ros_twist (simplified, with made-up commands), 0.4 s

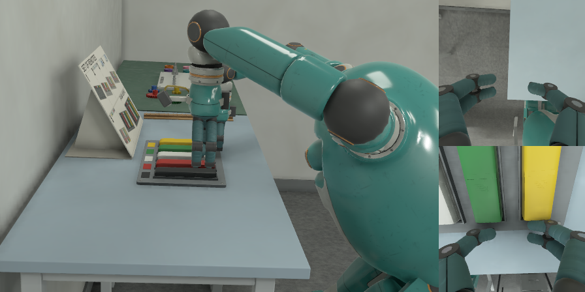R 433 -311 18, 0 0 -100, 18 -98 0, 47, tips 0 -33 130, 12 31 131, -12 31 131. L 387 379 201, 0 0 -100, 17 -98 0, 47, tips 0 33 130, 12 -31 131, -12 -32 131. Base. Camera 255 1369 537, 10 -95 -29, -99 -12 6

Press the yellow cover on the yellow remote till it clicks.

right_twist: {linear: {x: -0.009, y: -0.011, z: 0.007}, angular: {x: 0.00, y: 0.00, z: 0.00}}
right_gripper: {position: 0.047}
right_thumb: {thumb_x: 0.000, thumb_y: 0.000, thumb_z: 0.000}
right_index: {index_x: 0.000, index_y: 0.000, index_z: 0.000}
right_middle: {middle_x: 0.000, middle_y: 0.000, middle_z: 0.000}
left_twist: {linear: {x: 0.000, y: 0.000, z: 0.000}, angular: {x: 0.00, y: 0.00, z: 0.00}}
left_gripper: {position: 0.048}
left_thumb: {thumb_x: 0.000, thumb_y: 0.000, thumb_z: 0.000}
left_index: {index_x: 0.000, index_y: 0.000, index_z: 0.000}
left_middle: {middle_x: 0.000, middle_y: 0.000, middle_z: 0.000}
cmd_vel: {linear: {x: 0.000, y: 0.000}, angular: {z: 0.000}}
